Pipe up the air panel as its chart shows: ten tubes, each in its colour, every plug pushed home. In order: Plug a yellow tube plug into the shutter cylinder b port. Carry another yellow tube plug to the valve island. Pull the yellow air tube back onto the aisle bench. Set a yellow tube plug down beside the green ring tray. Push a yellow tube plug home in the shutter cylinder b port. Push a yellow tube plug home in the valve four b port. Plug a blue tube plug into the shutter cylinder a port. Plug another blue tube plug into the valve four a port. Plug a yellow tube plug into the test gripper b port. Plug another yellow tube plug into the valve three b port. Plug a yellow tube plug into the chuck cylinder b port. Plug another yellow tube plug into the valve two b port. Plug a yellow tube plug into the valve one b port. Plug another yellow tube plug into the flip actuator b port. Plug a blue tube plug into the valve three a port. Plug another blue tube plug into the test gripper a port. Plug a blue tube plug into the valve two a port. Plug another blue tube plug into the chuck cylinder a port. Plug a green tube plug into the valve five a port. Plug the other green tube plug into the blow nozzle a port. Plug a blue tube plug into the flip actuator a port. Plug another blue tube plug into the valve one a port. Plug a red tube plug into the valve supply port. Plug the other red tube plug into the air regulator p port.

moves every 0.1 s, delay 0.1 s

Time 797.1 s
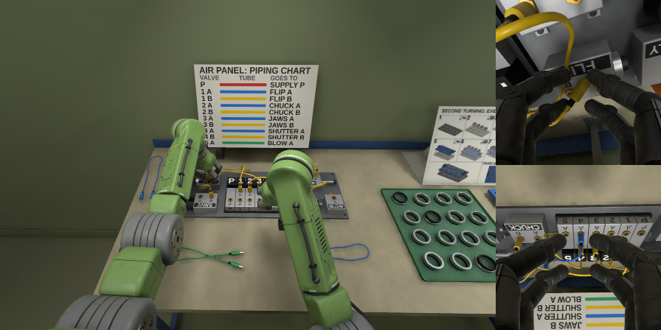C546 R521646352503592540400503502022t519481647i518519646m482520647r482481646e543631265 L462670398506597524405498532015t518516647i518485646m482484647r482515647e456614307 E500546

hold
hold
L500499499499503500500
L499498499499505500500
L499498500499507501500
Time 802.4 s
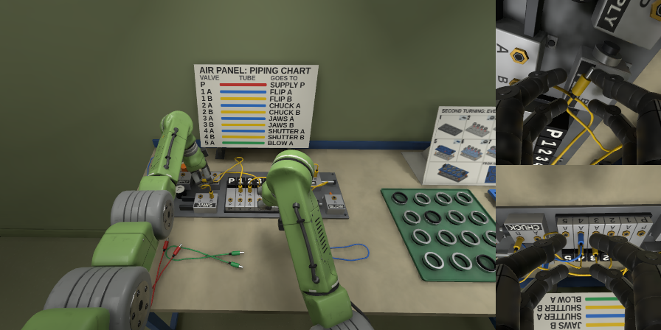C546 R521646352503592540400503502022t519481647i518519646m482520647r482481646e543631265 L459671398518598507468499595023t518519647i518481646m482481647r482519647e451606315 E500546

hold
hold
hold
hold
L500498498
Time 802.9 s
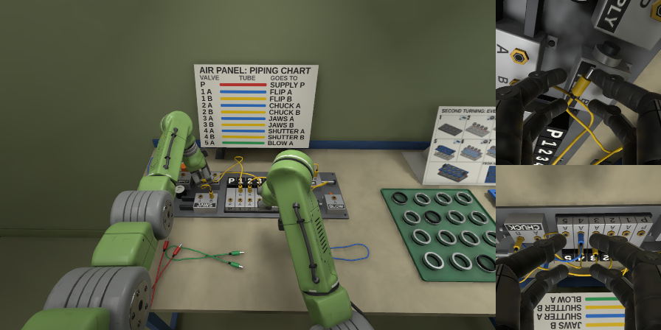C546 R521646352503592540400503502022t519481647i518519646m482520647r482481646e543631265 L459671398518598507468499595023t518519647i518481646m482481647r482519647e451606315 E500546

L498498498 B500498500
L496499498 B500496500
L495499498 B500494500
L494499498 B500493500
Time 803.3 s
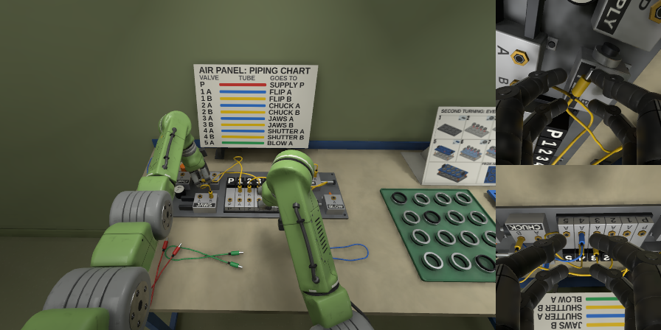C546 R522646352503592540400503502022t519481647i518519646m482520647r482481646e543631265 L458671398518598507468499595023t518519647i518481646m482481647r482519647e451606315 E500546

L492499498 B501491500
L490499498 B501489500
L488499498 B500487500
L487499498 B500486500
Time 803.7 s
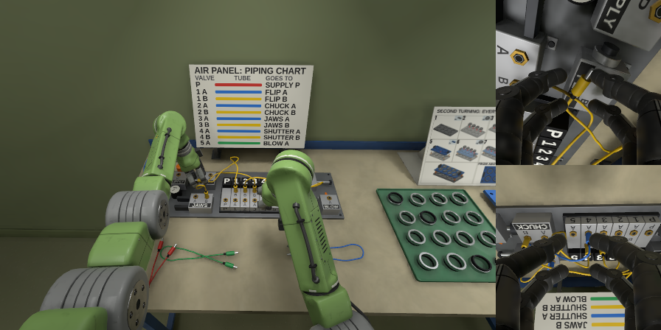C546 R522646352503592540400503502022t519481647i518519646m482520647r482481646e543631265 L453671398518598507468499595023t518519647i518481646m482481647r482519647e449606315 E500546

L486498498 B500486500
L486498498 B501485500
L484499498 B500484500
L483500498 B500483500
